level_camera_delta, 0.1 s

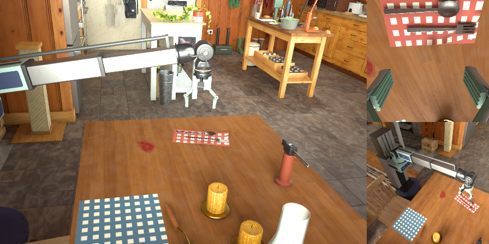R 94 497 1201, 2 100 0, 100 -2 -7, 96. Base. Camera 1418, 2 43 90, 100 -5 0

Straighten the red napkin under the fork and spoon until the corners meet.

done
